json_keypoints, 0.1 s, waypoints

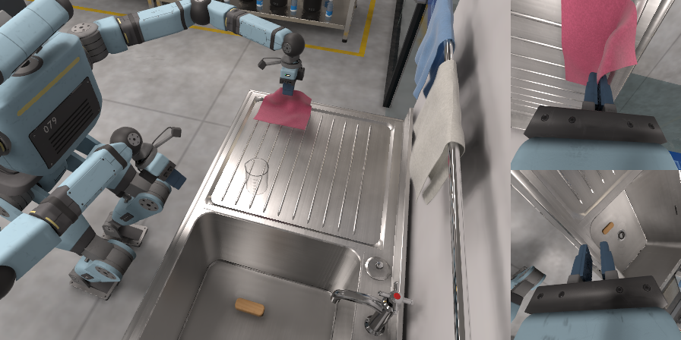R 557 -119 1034, 60 11 -79, 74 -45 50, 17. L 742 413 989, 0 -13 -99, -1 99 -13, 2. Camera 944 -663 1831, -19 62 -76, 96 29 0
{"right": {"points": [484.2, -132.2, 1129.1, 543.1, -110.7, 1025.1, 570.4, -127.4, 1043.7]}, "left": {"points": [741.3, 428.4, 1107.5, 741.7, 423.5, 987.1, 742.0, 401.8, 990.0]}}

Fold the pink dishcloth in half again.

{"right": {"points": [484.2, -132.2, 1129.6, 543.2, -110.6, 1025.6, 570.5, -127.3, 1044.3]}, "left": {"points": [741.1, 410.9, 1109.7, 741.0, 416.4, 989.4, 741.2, 396.5, 990.1]}}
